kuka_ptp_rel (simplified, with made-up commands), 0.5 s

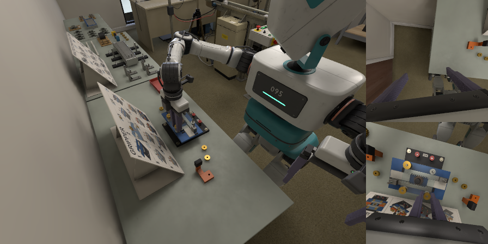R joints 110 40 -96 96 106 -95 -128, 470 -187 94, 0 0 -100, -6 100 0, 23. L joints 136 62 -100 112 -58 110 -113, 346 293 207, 0 0 -100, 23 -97 0, 128. Torso joints 265. Base. Camera 684 266 651, -32 -60 -73, -85 52 -5

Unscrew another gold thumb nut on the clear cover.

R: PTP_REL {A1 -1.61, A2 0.32, A3 2.13, A4 0.14, A5 -1.05, A6 -1.14, A7 -18.18}
R: GRIP(37.8)
L: PTP_REL {A1 -0.06, A2 0.02, A3 -0.03, A4 0.05, A5 -0.05, A6 -0.07, A7 0.00}
